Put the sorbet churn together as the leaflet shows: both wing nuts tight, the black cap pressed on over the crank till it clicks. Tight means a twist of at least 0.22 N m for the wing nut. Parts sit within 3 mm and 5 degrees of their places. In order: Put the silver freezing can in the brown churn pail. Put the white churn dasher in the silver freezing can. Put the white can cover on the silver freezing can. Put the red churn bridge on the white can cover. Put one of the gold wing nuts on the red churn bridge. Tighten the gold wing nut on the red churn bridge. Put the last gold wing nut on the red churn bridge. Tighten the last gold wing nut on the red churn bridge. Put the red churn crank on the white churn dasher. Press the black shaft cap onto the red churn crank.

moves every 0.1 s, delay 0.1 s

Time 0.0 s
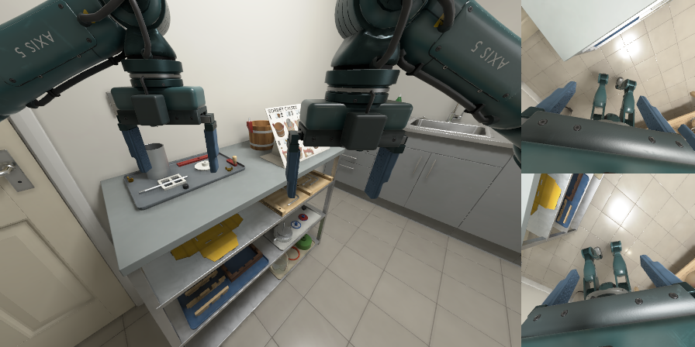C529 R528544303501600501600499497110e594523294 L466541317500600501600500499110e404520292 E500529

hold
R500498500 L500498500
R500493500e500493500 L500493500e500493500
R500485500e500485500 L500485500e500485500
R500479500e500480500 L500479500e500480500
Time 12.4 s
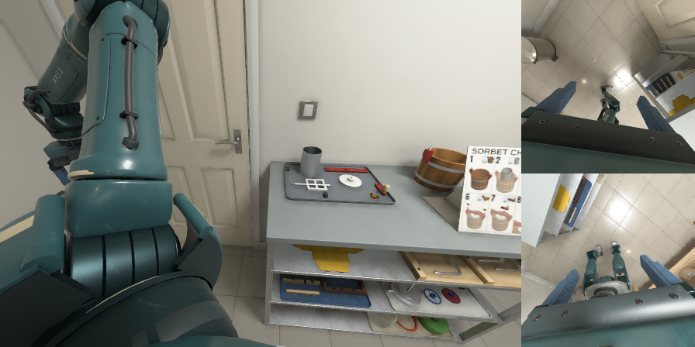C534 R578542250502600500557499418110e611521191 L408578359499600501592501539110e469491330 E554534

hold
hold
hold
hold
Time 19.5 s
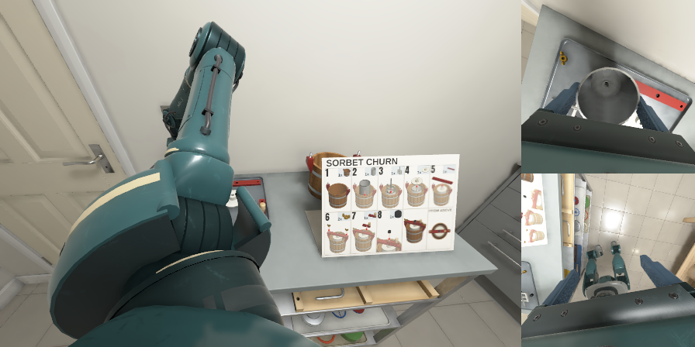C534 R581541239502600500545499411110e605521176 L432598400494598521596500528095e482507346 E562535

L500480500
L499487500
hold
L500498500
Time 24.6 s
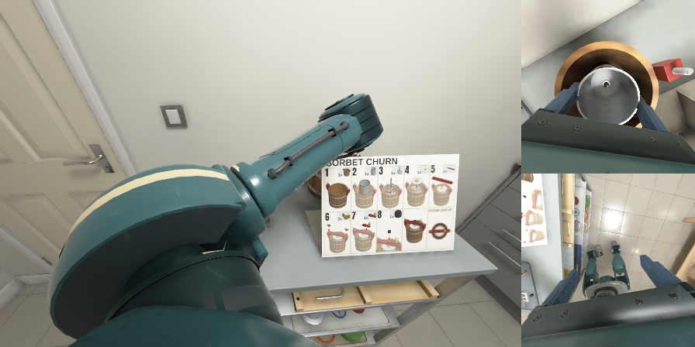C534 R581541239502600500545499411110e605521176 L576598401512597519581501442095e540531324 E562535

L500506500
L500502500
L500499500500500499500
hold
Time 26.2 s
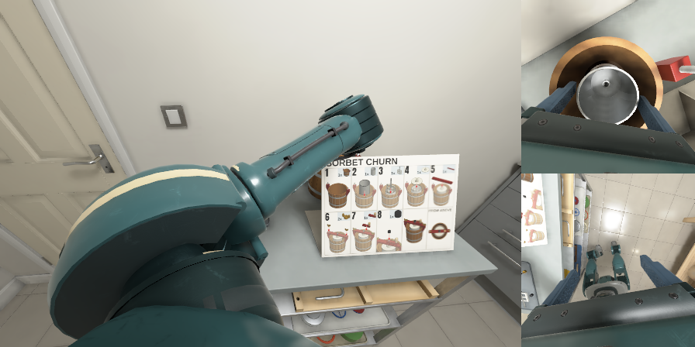C534 R581541239502600500545499411110e605521176 L576598401513597518581500442109e540529323 E562535

L487473498500500500460
L473478494500500500460e497471488
L458485491500500500460e495466485
L448491489499500501460e492467485
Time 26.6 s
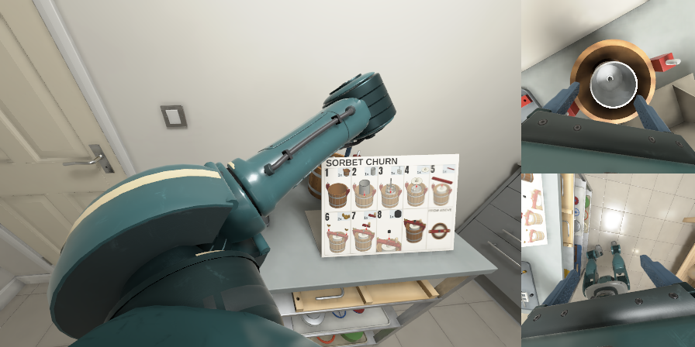C534 R581541239502600500545499411110e605521176 L567587399513597519581500442089e539517318 E562535

L443495489500500501460
L441499489500500500460
L441501489499499501468e485476497
L442503489497493502500e486483501
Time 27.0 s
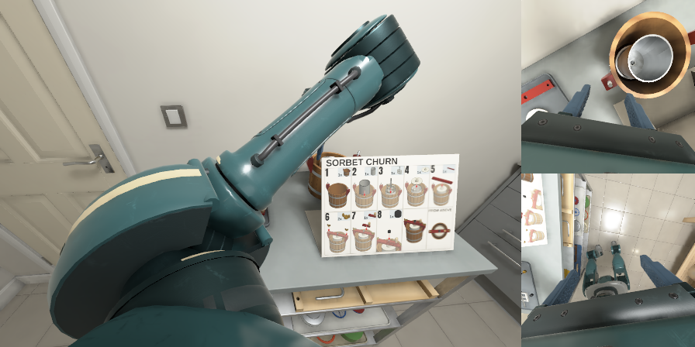C534 R581541239502600500545499411110e605521176 L542586394513597519581500442053e533505315 E562535

L443505489495486503500e490491503
L443507489494480504500e493498507
L443508488492476504500e494502511
L442510487490474503500e492505516
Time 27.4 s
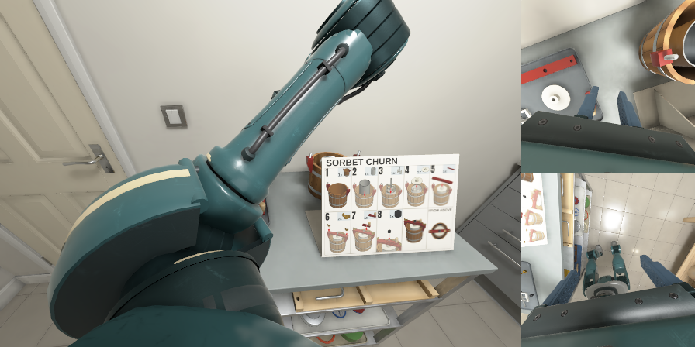C534 R581541239502600500545499411110e605521176 L517588389505599513593500463035e529502317 E562535

L441510488490473502500e489507521
L442509488490472502500e485508524
L443509488490472501500e480508527
L444510487490472499500e475509530
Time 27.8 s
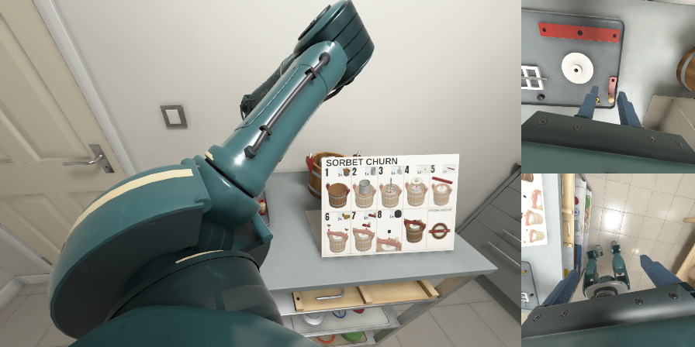C534 R581541239502600500545499411110e605521176 L491592384500600499600500504035e523505328 E562535

L444511487489471498500e470510531
L445512487490471497500e464512532
L447512488491472496500e459513530
L447513488491472495500e453515529
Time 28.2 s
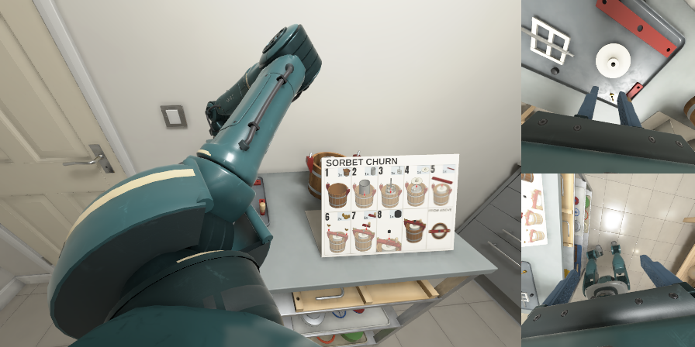C534 R581541239502600500545499411110e605521176 L467597379508599485589500546035e507510342 E562535

L448513488492471494500e449517526
L449512489493471493500e446518521
L449511490493472492500e442520517
L449513491495472491500
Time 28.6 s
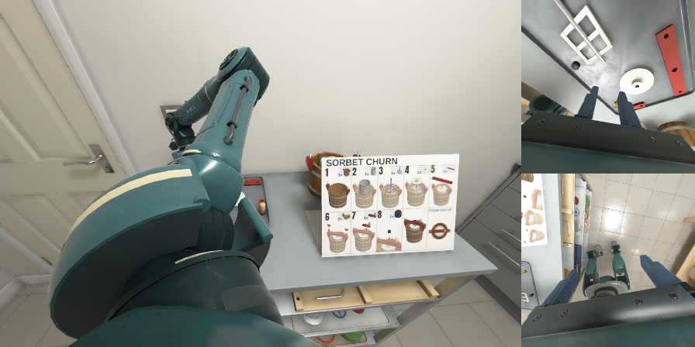C534 R581541239502600500545499411110e605521176 L446602375523595480564500576035e490516350 E562535

L448516491496472491500
L448518492497473491500
L449520493498474491500
L452520494499476492500
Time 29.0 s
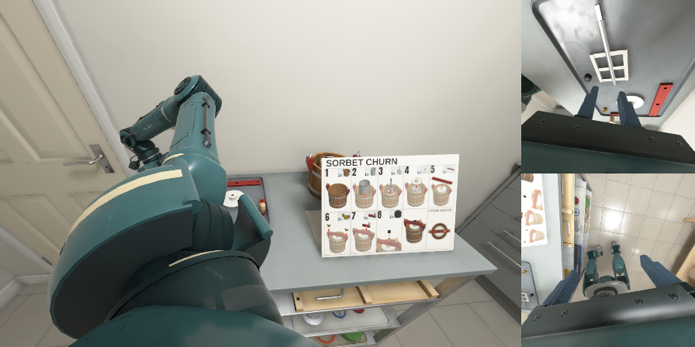C534 R581541239502600500545499411110e605521176 L421609371546588489522500598035e456533353 E562535

L458519496500479493500
L471517497500485495500
L483514498501490497500
L492508499501495499500
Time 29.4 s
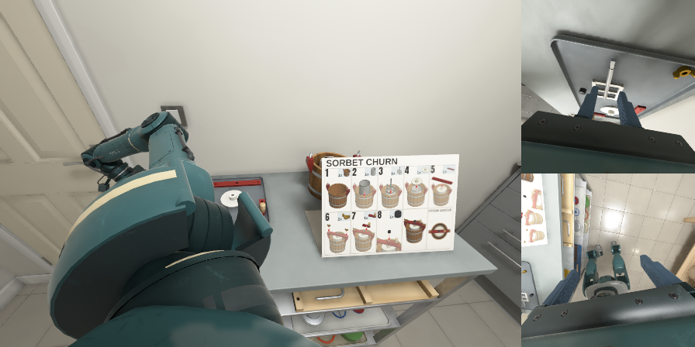C534 R581541239502600500545499411110e605521176 L405617369556583502495501600035e441548348 E562535

hold
L500500501
hold
hold
hold
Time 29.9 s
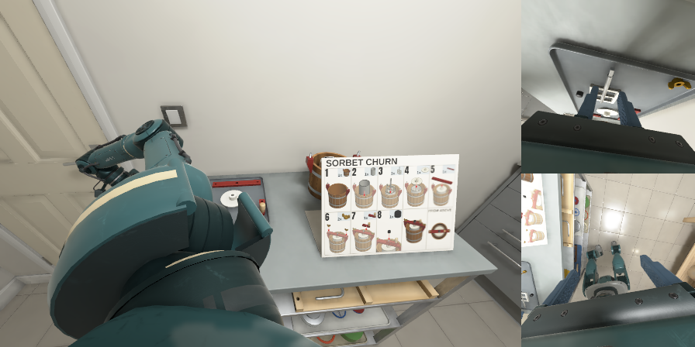C534 R581541239502600500545499411110e605521176 L403619369556583504492501600035e440548347 E562535

hold
hold
L499500500
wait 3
L500508500
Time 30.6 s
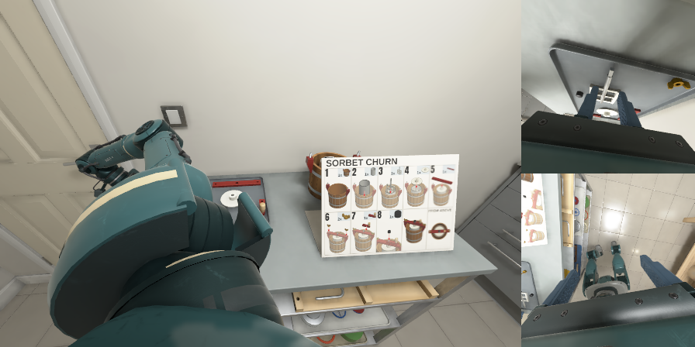C534 R581541239502600500545499411110e605521176 L403619369556583504492500600035e440548347 E562535

L500516500
L500520499500499499500
L500520499
L500517500
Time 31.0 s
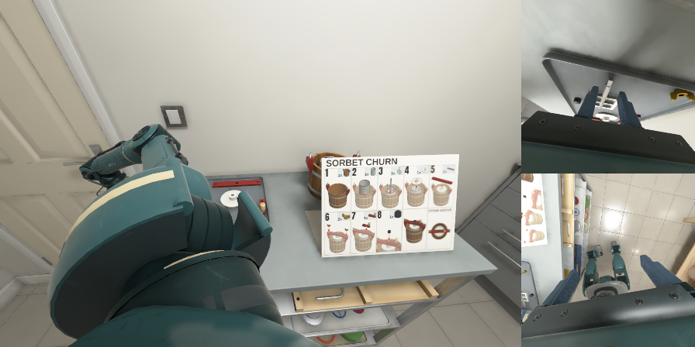C534 R581541239502600500545499411110e605521176 L403626368557582504491501600035e438551346 E562535

L500512501
hold
L500501500
L500500500500500501465
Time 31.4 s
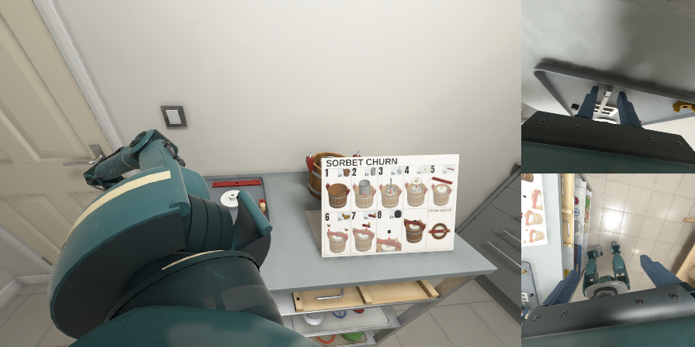C534 R581541239502600500545499411110e605521176 L403630368557582505491501600035e436554345 E562535

hold
hold
hold
hold
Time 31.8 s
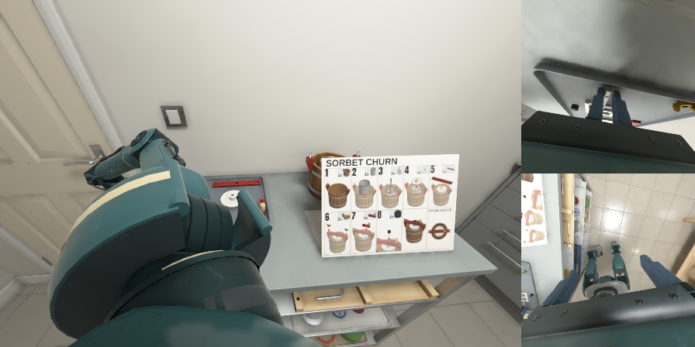C534 R581541239502600500545499411110e605521176 L403630369556583504491501600008e437553345 E562535

hold
L500499500
L500493500
L500485500
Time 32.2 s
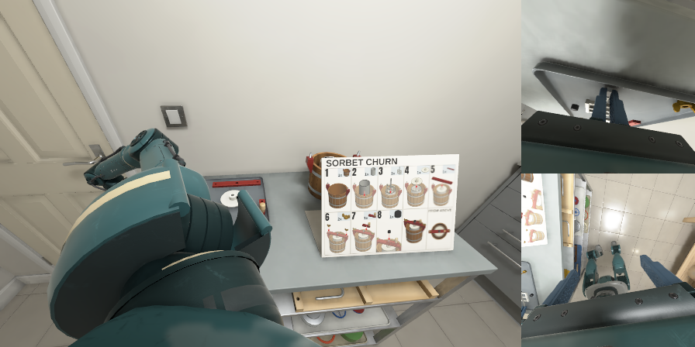C534 R581541239502600500545499411110e605521176 L403629368556583504491501600008e437552345 E562535

L501479500
L501476499
L501479499
L501485499
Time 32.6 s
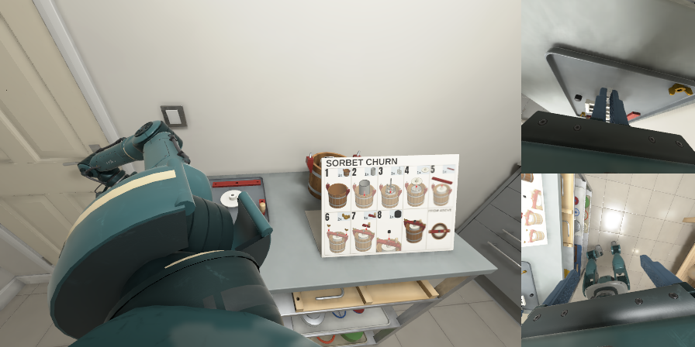C534 R581541239502600500545499411110e605521176 L403620368555583505491500600008e440548347 E562535

hold
L500498500500500498500
hold
hold
